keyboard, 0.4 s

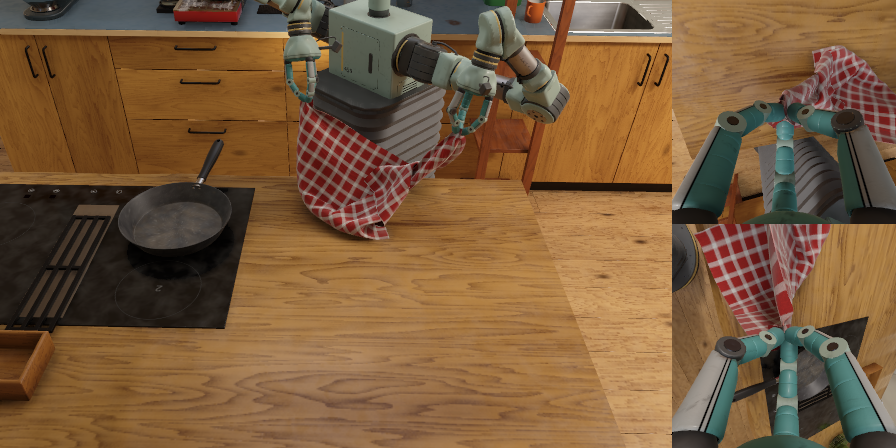R -72 705 1429, 10 91 -41, -54 -30 -79, 0, tips 0 -8 147, 8 5 148, -1 7 145. L 299 708 1269, -25 94 -24, -85 -33 -41, 2, tips 0 12 145, 8 -2 145, -6 -2 146. Camera 980, 0 62 79, 100 -1 0

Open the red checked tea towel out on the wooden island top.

R> a15 r43 w20 k1 e1 j1 z48 L> d81 r43 w80 k8 e10 j2 z37
